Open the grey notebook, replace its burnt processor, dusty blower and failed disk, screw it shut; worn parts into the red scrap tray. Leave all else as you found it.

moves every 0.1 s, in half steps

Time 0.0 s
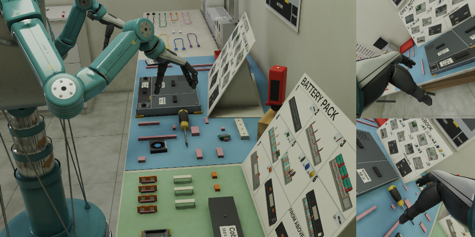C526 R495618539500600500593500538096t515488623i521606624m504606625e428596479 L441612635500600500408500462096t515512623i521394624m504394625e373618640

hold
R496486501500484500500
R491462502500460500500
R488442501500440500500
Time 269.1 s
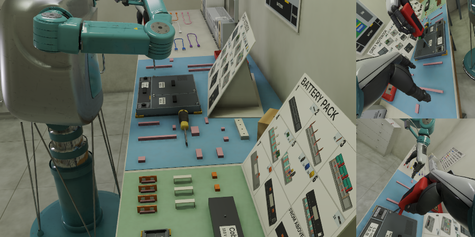C526 R473600639494599510514490599035t515513624i521563625m504564626e484581543 L465613684500600500434500575060t515506624i515404627m506457574e384579721

R502518513e502488496
R503512500e502500489
Re501502492
hold
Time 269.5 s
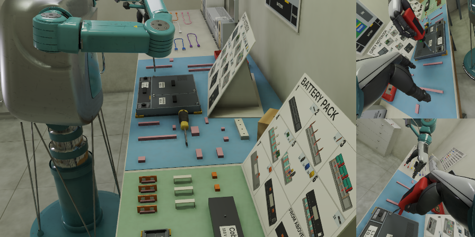C526 R473603640494599511513489599035t515513624i521563625m504564626e485580543 L465613684500600500434500575060t515506624i515404627m506457574e384579721

R502498499
hold
hold
hold
R500504500498500504500e502494499
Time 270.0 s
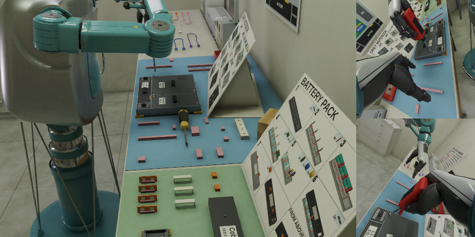C526 R473603640493599512513489599035t515513624i521563625m504564626e485580543 L465613684500600500434500575060t515506624i515404627m506457574e384579721

R499508498496500505500e502490496
R499510498e502488496
R499510498498500501500e502488493
R500510497e502488493
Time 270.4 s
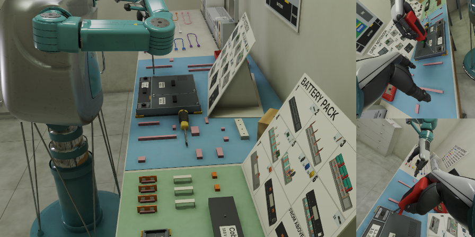C526 R473606640491599510513491599035t515513624i521563625m504564626e485578542 L465613684500600500434500575060t515506624i515404627m506457574e384579721

R502506499m501485492e502488493
R500504500e502488496
R500502500e502486496
R499502498e502488496
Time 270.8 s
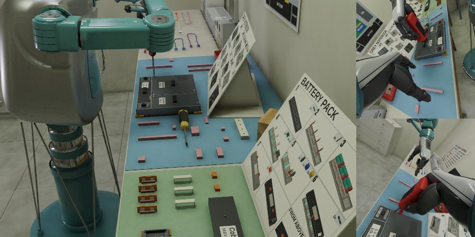C526 R473607640491599510513491599035t515513624i521563625m504564625e486575541 L465613684500600500434500575060t515506624i515404627m506457574e384579721

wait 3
R500502500
R500506500
R502510499
R502512499
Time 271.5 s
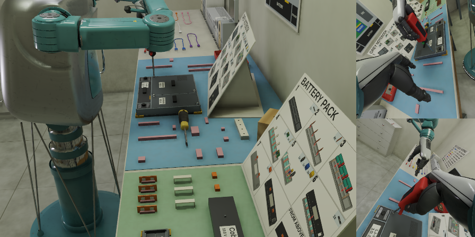C526 R473607640491599510513491599035t515513624i521563625m504564625e486575540 L465613684500600500434500575060t515506624i515404627m506457574e384579721

hold
R500512500498500497500
R500512500498500494500
R499512498498502491500
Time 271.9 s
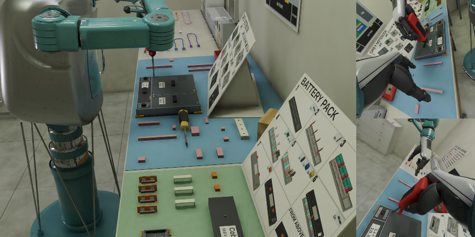C526 R473607640493599510513491599035t515513624i521563625m504564625e486575541 L465613684500600500434500575060t515506624i515404627m506457574e384579721

R499514498498502491500
R500512500498500491500
R502512499497500492500
R502512499498500491500
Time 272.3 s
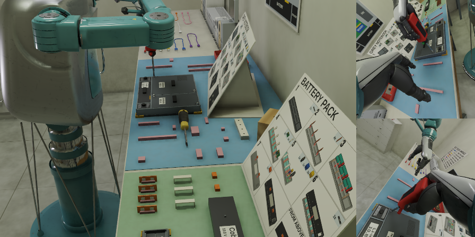C526 R472607640498600509513491599035t516513624i521563625m504564625e486574541 L465613684500600500434500575060t515506624i515404627m506457574e384579721

hold
R502512499498500494500
hold
hold
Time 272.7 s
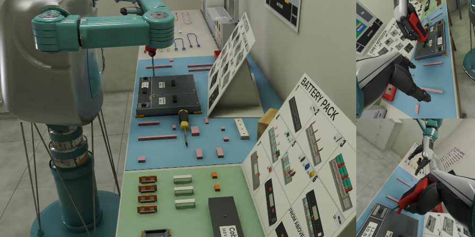C526 R472607640500600509513491599035t516513624i521563625m504564625e486573541 L465613684500600500434500575060t515506624i515404627m506457574e384579721

hold
R503512498
hold
R502514499
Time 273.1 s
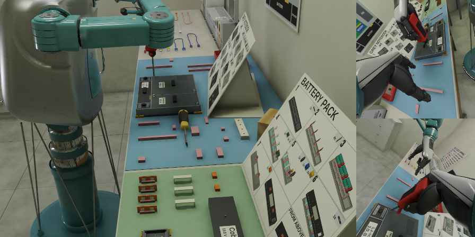C526 R472608640500600509513491599035t516513624i521563625m504564625e486573541 L465613684500600500434500575060t515506624i515404627m506457574e384579721

hold
R502512499
hold
hold
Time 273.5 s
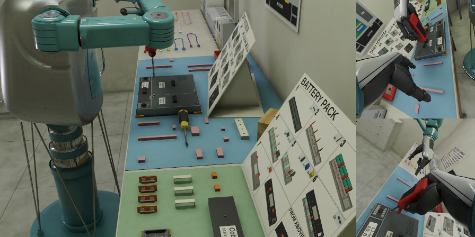C526 R472608640500600509513491599035t516513624i521563625m504564625e486573541 L465613684500600500434500575060t515506624i515404627m506457574e384579721

hold
R502512499
hold
R503514498
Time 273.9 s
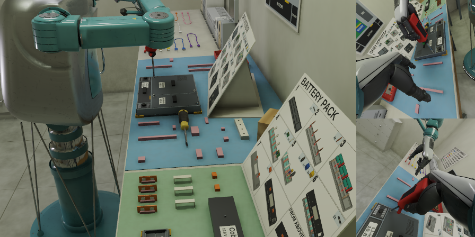C526 R472608640500600509513491599035t516513624i521563625m504564625e486573541 L465613684500600500434500575060t515506624i515404627m506457574e384579721

hold
hold
R503512500
hold
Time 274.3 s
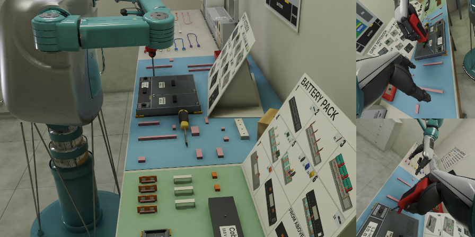C526 R472608640500600509513491599035t515513624i521563625m504564625e486573541 L465613684500600500434500575060t515506624i515404627m506457574e384579721

R502512499
R503512498499502498500
hold
hold
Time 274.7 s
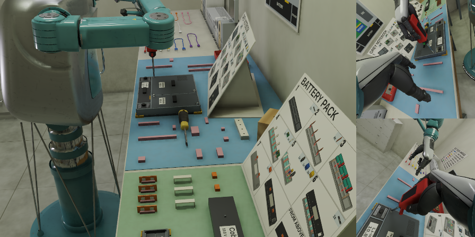C526 R472608640500600510512490599035t509514624i522563625m505566626e486574541 L465613684500600500434500575060t515506624i515404627m506457574e384579721

hold
R507514500t511543487m500481492
R507514500t513542487
hold
Rt514543487
hold
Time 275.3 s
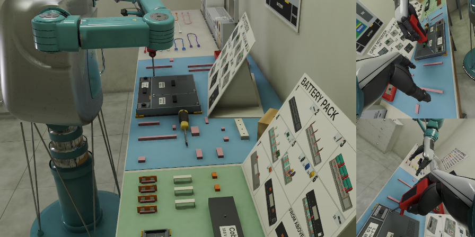C526 R472608640499600510512490599035t509514624i522563625m505567626e486574541 L465613684500600500434500575060t515506624i515404627m506457574e384579721

Rt515543487
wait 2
R506506498498498497500t516543486
R503498498498490497500
R502498499498472497500
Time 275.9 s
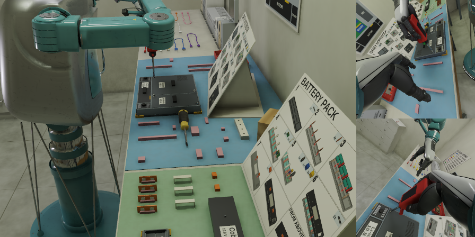C526 R472608640499600509507491599035t511514624i522563625m504566626e486574541 L465613684500600500434500575060t515506624i515404627m506457574e384579721

R499498498499456498500t515544486e500482500
R496496498499448498500e500470503
R496496498500452500500e499470508
R496496498500462500500t504544486m501486494e499478508
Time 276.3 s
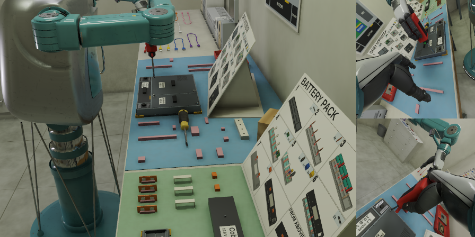C526 R472608640497600508472491596034t522513624i521563625m504562625e486570542 L465613684500600500434500575060t515506624i515404627m506457574e384579721

R499494498500474500500e499480508
R499492498498484501500t500544486m501488494e498482504
R500492500498492501500e498484504
R500492500498496501500e499490506
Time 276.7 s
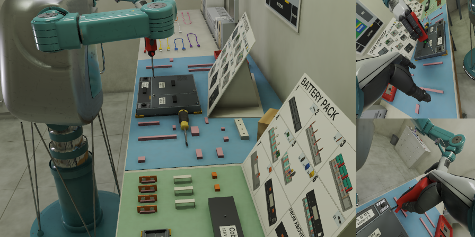C526 R471607639496600508459491591034t523513624i521563625m504562625e485567543 L465613684500600500434500575060t515506624i515404627m506457574e384579721

R500492500t498544486e500496503
R500494500500498500500e500498500
hold
hold
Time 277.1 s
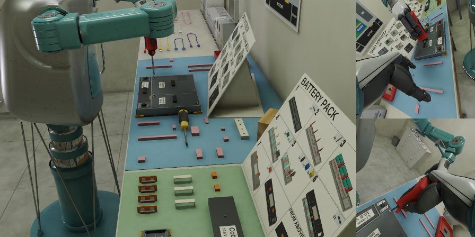C526 R471606639496600508458491590035t521513624i521563625m504562625e485566544 L465613684500600500434500575060t515506624i515404627m506457574e384579721

Rt498544486m500487493
hold
R500488493500502500500e501486494
R502472479500506500500e502468476
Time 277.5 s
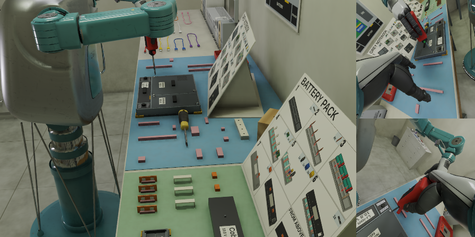C526 R471606639496600508458491590035t518513624i521563625m504563625e485565543 L465613684500600500434500575060t515506624i515404627m506457574e384579721

R506470451500516500500e506462441
R510480413500530500500e505460396
R512490386500538500500
R508494374500542500500
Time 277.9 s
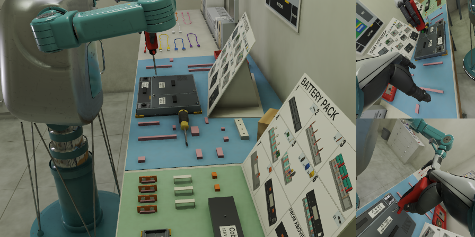C526 R473601626497600509473491596035t518513624i521564626m503563625e486557524 L465613684500600500434500575060t515506624i515404627m506457574e384579721

R507498375498542501500t500544486m501485493
R507498380498540501500
R508500394498534501500e456484391
R506506418497528500500
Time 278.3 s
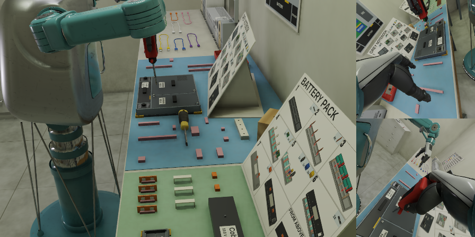C526 R474601598500600510505490599035t516513624i521563625m503563625e478553497 L465613684500600500434500575060t515506624i515404627m506457574e384579721

R504512449497518500500
R503518478
R502516493
hold
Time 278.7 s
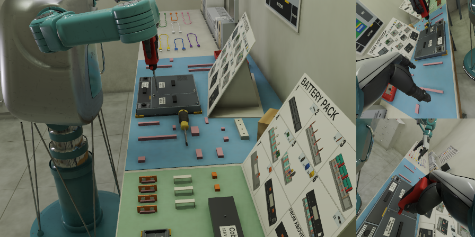C526 R475604591501600509513491599035t516513624i521563625m503563625e475554490 L465613684500600500434500575060t515506624i515404627m506457574e384579721

hold
hold
hold
hold
R498498501502500509500
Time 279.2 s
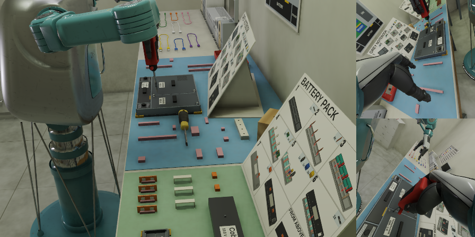C526 R475605591501600509512491599035t516513624i521563625m503563625e475555491 L465613684500600500434500575060t515506624i515404627m506457574e384579721

R500500503502500516500
R501502502502500513500
R500502500t501544486
R499504498
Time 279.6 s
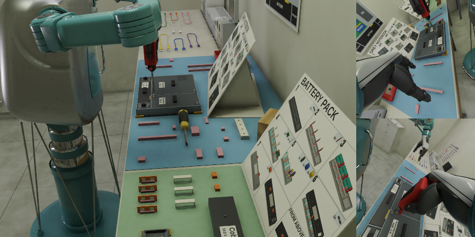C526 R475605591493599510513491599035t515513624i521563625m503564625e475557490 L465613684500600500434500575060t515506624i515404627m506457574e384579721

R500506500
R500506500
R500504500
hold
hold
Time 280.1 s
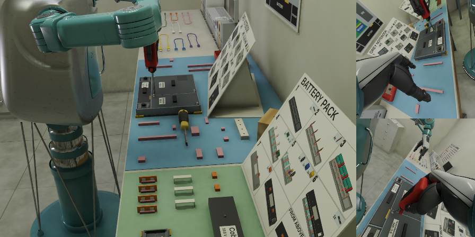C526 R475606591493599510513491599035t514513624i521563625m503564625e475558490 L465613684500600500434500575060t515506624i515404627m506457574e384579721

hold
R497498500
hold
R496496498
R496498498
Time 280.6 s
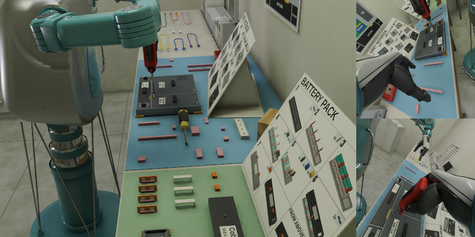C526 R474606591493599510513491599035t514513624i521563625m503564625e475557490 L465613684500600500434500575060t515506624i515404627m506457574e384579721

hold
R498500501
R501500502
hold
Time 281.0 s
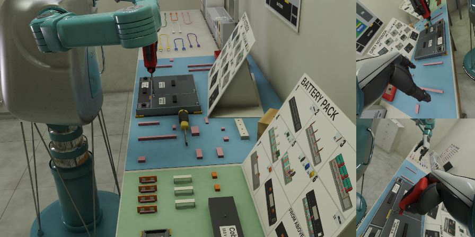C526 R474607591493599510513491599035t514513624i521563625m503564625e475558490 L465613684500600500434500575060t515506624i515404627m506457574e384579721

R500498500
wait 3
R500500500
R500506500
R500512500t504543487
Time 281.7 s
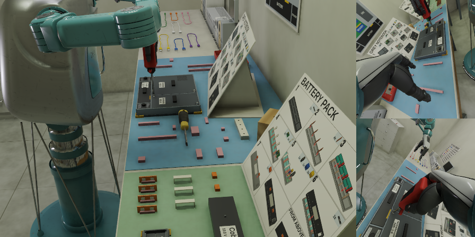C526 R474607591493599510513491599035t514513624i521563625m503564625e475558490 L465613684500600500434500575060t515506624i515404627m506457574e384579721

R500516500
hold
R499512498499500498500
R499512498498500497500
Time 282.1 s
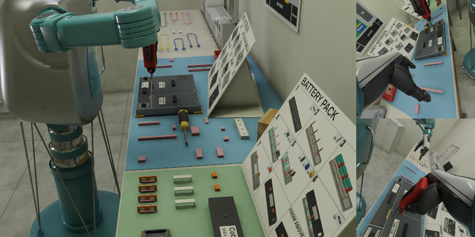C526 R474607591494599510513491599035t514513624i521563625m503564625e475558490 L465613684500600500434500575060t515506624i515404627m506457574e384579721

R499512498498500494500
R499512498498500494500
R499510498499502496500
R499510498499502496500
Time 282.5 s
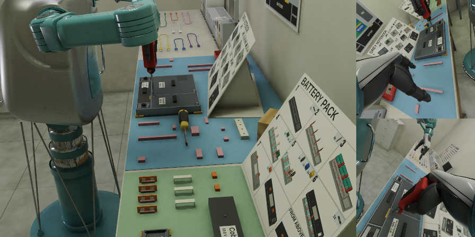C526 R474607591498600509514491599035t515513624i521563625m503564625e475557491 L465613684500600500434500575060t515506624i515404627m506457574e384579721

R500512497500500493500
hold
hold
R502510499499500498500
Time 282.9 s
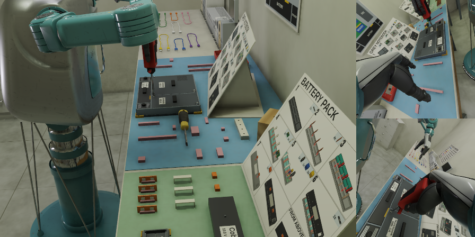C526 R474607591501600509513491599035t515513624i521563625m503564625e475557491 L465613684500600500434500575060t515506624i515404627m506457574e384579721

hold
R499510498
R499512498
hold
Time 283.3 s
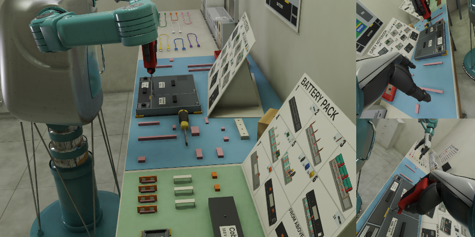C526 R474608591501600509513491599035t515513624i521563625m503564625e475557491 L465613684500600500434500575060t515506624i515404627m506457574e384579721

hold
hold
hold
hold
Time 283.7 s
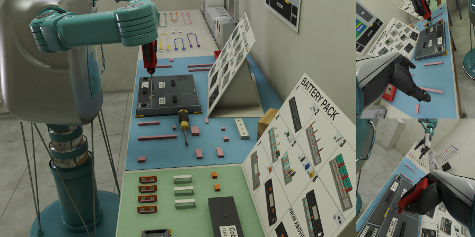C526 R474608591501600509513491599035t515513624i521563625m503564625e475557491 L465613684500600500434500575060t515506624i515404627m506457574e384579721

hold
R502512499
hold
hold
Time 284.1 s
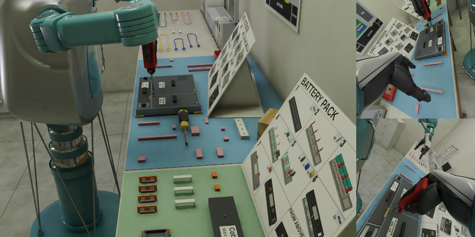C526 R474608591501600509513491599035t515513624i521563625m503564625e476557491 L465613684500600500434500575060t515506624i515404627m506457574e384579721

hold
hold
hold
R500512497
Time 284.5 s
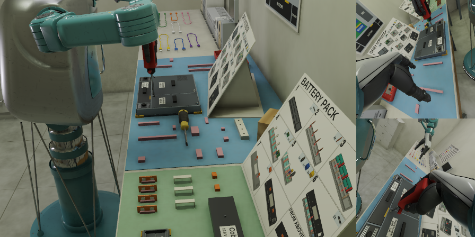C526 R474608591501600509513491599035t515513624i521563625m503564625e476557491 L465613684500600500434500575060t515506624i515404627m506457574e384579721

hold
hold
hold
hold
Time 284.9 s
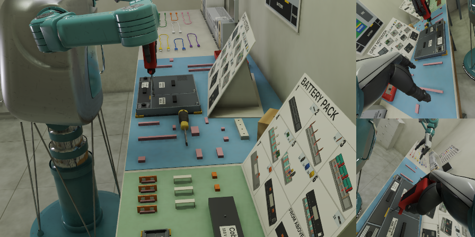C526 R474608591501600509513491599035t512514624i521563625m504565626e476557491 L465613684500600500434500575060t515506624i515404627m506457574e384579721

hold
hold
R503512498t511542487m501480491
hold
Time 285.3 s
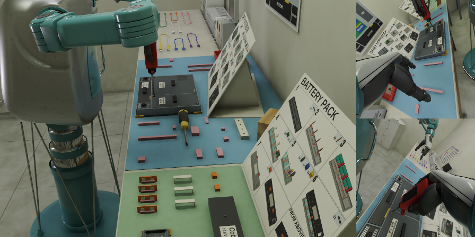C526 R473608592500600510512490599035t506515623i522563625m505567626e476557491 L465613684500600500434500575060t515506624i515404627m506457574e384579721

Rt516542488
hold
Rt517542487
hold
Rt518542487
hold
Rt519542487
Rt520543486
hold
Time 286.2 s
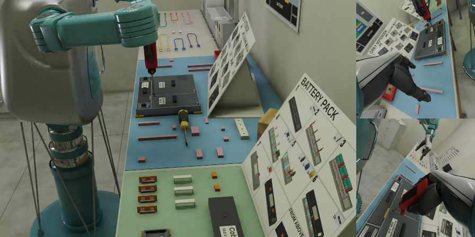C526 R474608592501600510511490599035t508515623i522563625m505567626e476557491 L465613684500600500434500575060t515506624i515404627m506457574e384579721

R502506496497500500500
R502498496497494500500t521543486
R500496497497478500500
R498496497500458500500
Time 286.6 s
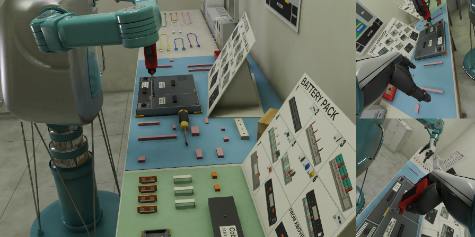C526 R474608591500600509497491600035t513514624i522563626m505566626e476558491 L465613684500600500434500575060t515506624i515404627m506457574e384579721

R495496496500448500500
R493496498500450500500
R494494499498462501500i498471486m500484492
R497494500500472503500
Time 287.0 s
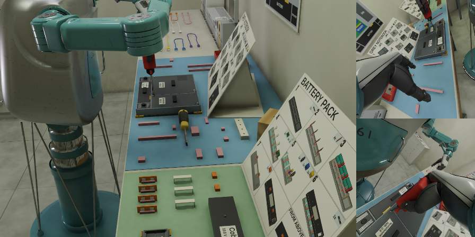C526 R473607591497600509465491593034t526513624i522563625m504561624e478564494 L465613684500600500434500575060t515506624i515404627m506457574e384579721

R499490498500484503500t501544486m500488494
R500492497498492501500
R500492500498496501500t494544487i498470486m501490495
R500492500500496500500t493544486
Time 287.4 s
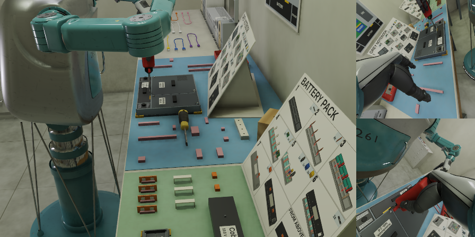C526 R472606591496600508458491590033t528514624i520563625m503560624e479564496 L465613684500600500434500575060t515506624i515404627m506457574e384579721

hold
Rt493544486i500471486
hold
Rt493544486
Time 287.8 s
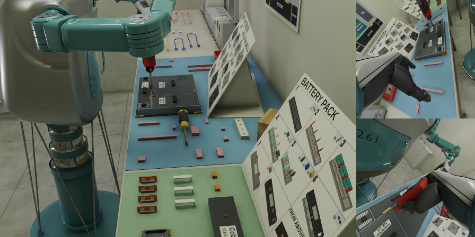C526 R472606591496600508458491590034t524513624i521564626m504561625e479564496 L465613684500600500434500575060t515506624i515404627m506457574e384579721

hold
R506492501499502498500t494544486m501487494
R521474504499508498500
R550466510500520500500e501476504
